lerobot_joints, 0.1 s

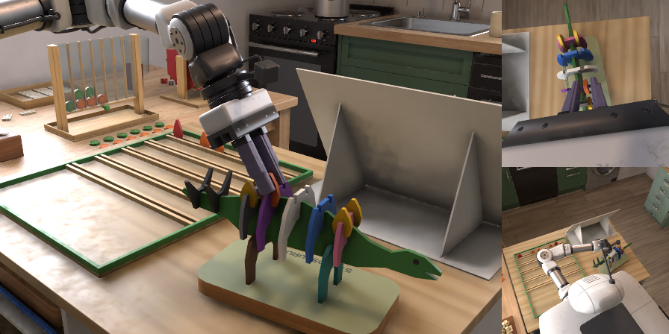R joints -12 97 90 120 98 59 -28, 531 -429 181, 5 -51 -86, -100 -10 0, 20. Torso joints 649. Base. Camera -56 -838 487, 74 56 -37, 60 -80 0
{"j1.pos": -11.7, "j2.pos": 96.7, "j3.pos": 90.1, "j4.pos": 119.6, "j5.pos": 97.8, "j6.pos": 58.6, "j7.pos": -27.5, "grip.pos": 18, "t1.pos": 648.6, "forward.pos": 0.0, "left.pos": 0.0, "turn_left.pos": 0.0}

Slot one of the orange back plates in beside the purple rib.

{"j1.pos": -11.6, "j2.pos": 96.7, "j3.pos": 90.1, "j4.pos": 119.6, "j5.pos": 97.7, "j6.pos": 58.6, "j7.pos": -27.5, "grip.pos": 22, "t1.pos": 648.6, "forward.pos": -0.1, "left.pos": -0.1, "turn_left.pos": 0.0}
